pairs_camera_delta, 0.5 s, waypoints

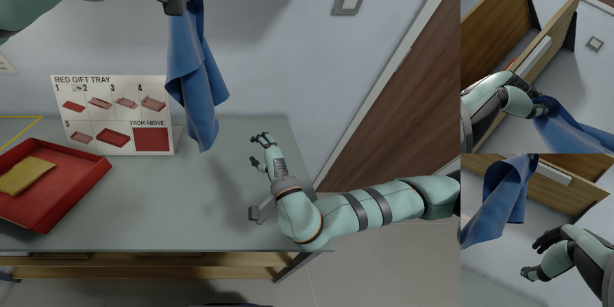R 62 -9 453, -41 -26 87, 9 -96 -25, 37, tips 13 15 105, 18 64 105, 4 64 105. L -68 -266 282, 14 -9 99, -28 95 13, 0, tips 13 -30 105, 19 -41 105, 4 -42 106. Base. Head 0 36. Camera 1314, 0 -68 -73

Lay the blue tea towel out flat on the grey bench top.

R: position x=-42 y=+28 z=+2 rotation rx=+16.7 ry=+0.7 rz=-4.4 grip=+1 thumb thumb_x=+0 thumb_y=+0 thumb_z=+0 index index_x=+0 index_y=+0 index_z=+0 middle middle_x=+0 middle_y=+1 middle_z=+0 | L: position x=-1 y=-14 z=-11 rotation rx=+1.0 ry=-9.1 rz=-10.9 grip=+1 thumb thumb_x=+2 thumb_y=-23 thumb_z=-9 index index_x=-3 index_y=+16 index_z=-8 middle middle_x=+0 middle_y=+9 middle_z=-5 | base forward=+0 left=+0 turn_left=+0.0 | head pan=+0.1 tilt=+0.1
